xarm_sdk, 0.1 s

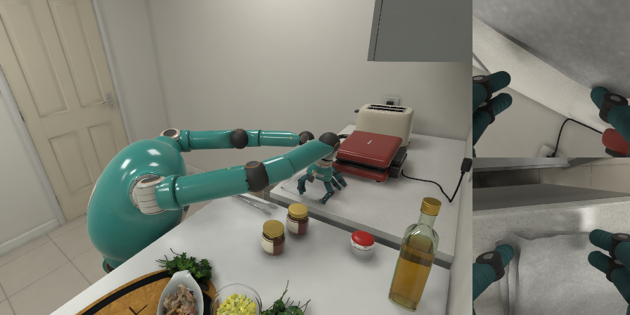R 651 -134 25, -13 14 -98, -69 70 19, 71, tips 0 -45 145, 12 43 145, -12 44 146. L 787 -90 34, 44 -65 -62, 54 74 -40, 76, tips 0 47 146, 12 -46 147, -12 -46 147. Camera 304 -970 614, 6 90 -43, 99 -10 -7
right.set_servo_cartesian([651.3, -133.5, 25.2, 169.0, 0.3, -135.6])
right.set_gripper_position(478)
right.move_thumb(0.0, -44.6, 145.0)
right.move_index(11.5, 43.1, 145.5)
right.move_middle(-11.5, 43.7, 146.0)
left.set_servo_cartesian([786.6, -90.2, 34.3, -147.5, 42.6, 167.5])
left.set_gripper_position(511)
left.move_thumb(0.0, 46.9, 145.8)
left.move_index(11.5, -46.0, 146.8)
left.move_middle(-11.5, -46.1, 146.6)

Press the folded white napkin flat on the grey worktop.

right.set_servo_cartesian([652.2, -134.5, 32.2, 168.3, 0.4, -135.6])
right.set_gripper_position(479)
right.move_thumb(0.0, -44.2, 144.3)
right.move_index(11.5, 43.0, 145.2)
right.move_middle(-11.5, 43.2, 145.9)
left.set_servo_cartesian([786.6, -90.2, 42.8, -147.4, 42.5, 167.6])
left.set_gripper_position(526)
left.move_thumb(0.0, 48.8, 145.2)
left.move_index(11.5, -46.4, 146.8)
left.move_middle(-11.5, -46.5, 146.6)
